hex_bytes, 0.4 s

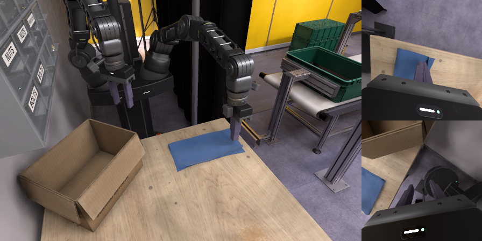R -227 452 689, 0 100 0, -90 0 43, 50. L 181 548 592, 5 100 -9, 34 -10 -93, 0. Camera 592, -2 62 78, 100 3 0

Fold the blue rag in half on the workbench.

8008008008008008008B77FB86D82A8498FBA91A2E
